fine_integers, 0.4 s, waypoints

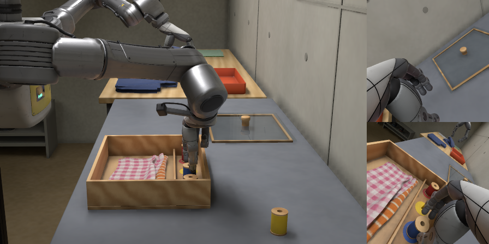R 548 -333 63, -2 6 -100, 0 100 6, 34, tips 14 25 134, 26 76 136, 7 75 135, -11 45 66. L 528 307 183, 0 0 -100, -100 -1 0, 45, tips 14 -20 134, 24 -82 135, 7 -81 135, -11 -81 131. Base. Camera 507 -1429 480, 2 96 -28, 100 -2 0
54805,-33298,6293,65,-31214,-1001,3404,1441,2527,13407,2622,7567,13580,722,7535,13507,-1100,4489,6574,52824,30733,18294,-22268,22128,-16,4530,1357,-1998,13390,2448,-8156,13527,663,-8141,13538,-1119,-8134,13119,0,0,0

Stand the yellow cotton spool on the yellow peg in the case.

58154,-38047,9986,-2474,-31180,-1012,3816,1438,2309,13406,2526,7766,13580,723,7820,13506,-1076,4321,7128,52770,30783,18314,-22191,22026,-193,4545,1371,-1987,13390,2520,-8210,13546,665,-8136,13542,-1123,-8167,13113,73,-9,0
